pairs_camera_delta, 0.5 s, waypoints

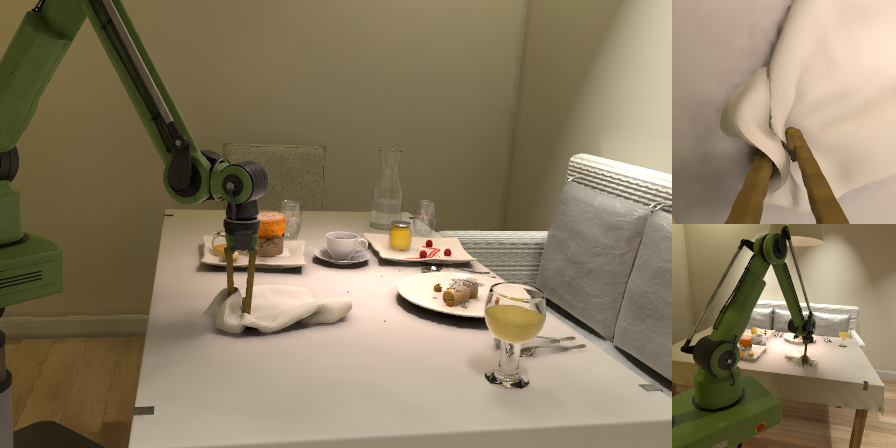R -190 170 1373, -6 97 22, 98 1 22, 4. Camera 499, 6 -97 -22

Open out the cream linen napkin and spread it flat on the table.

position x=-13 y=+1 z=-3 rotation rx=+0.1 ry=+0.0 rz=+0.1 grip=+26
